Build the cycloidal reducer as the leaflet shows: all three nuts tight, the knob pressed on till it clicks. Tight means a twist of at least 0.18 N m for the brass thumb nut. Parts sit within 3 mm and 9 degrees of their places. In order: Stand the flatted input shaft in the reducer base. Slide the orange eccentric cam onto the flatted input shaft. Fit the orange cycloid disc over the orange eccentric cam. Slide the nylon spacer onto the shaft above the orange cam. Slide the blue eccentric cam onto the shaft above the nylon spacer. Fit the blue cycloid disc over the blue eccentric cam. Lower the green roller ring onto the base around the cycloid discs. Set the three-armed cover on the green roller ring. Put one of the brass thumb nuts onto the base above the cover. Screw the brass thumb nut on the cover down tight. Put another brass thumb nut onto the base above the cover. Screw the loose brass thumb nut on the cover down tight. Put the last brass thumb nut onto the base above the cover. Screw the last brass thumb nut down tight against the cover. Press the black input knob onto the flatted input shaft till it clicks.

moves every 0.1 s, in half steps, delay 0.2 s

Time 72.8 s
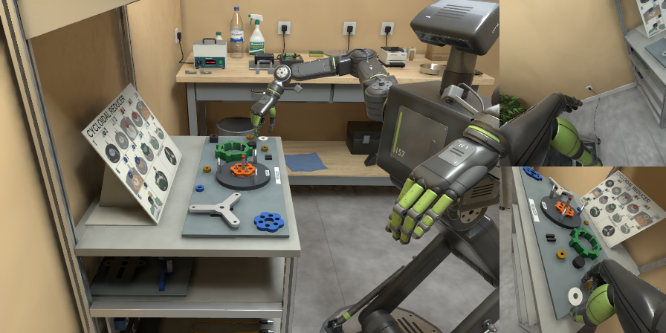C527 R514643596500600500423499436031t515515624i515579625m506543575r490540566l478539560e602580604 L570590377500600500594500534096t515512623i521394624m504394625r487393622l472396602e645579344

R498508499
R498508499
R498508499
R499508497
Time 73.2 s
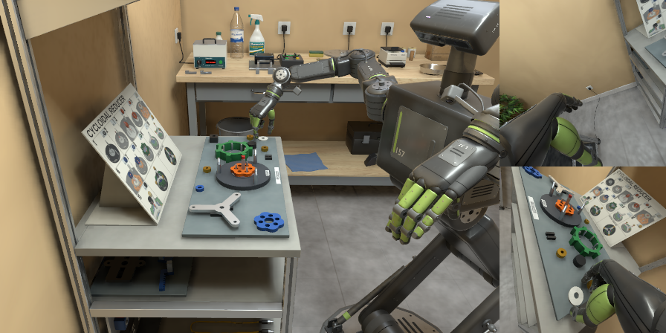C527 R513645597500600500423500436031t515515624i515579625m506543575r490540566l478539560e602581604 L570590377500600500594500534096t515512623i521394624m504394625r487393622l472396602e645579344

R501508498
R501508498
R499508497
R499498497
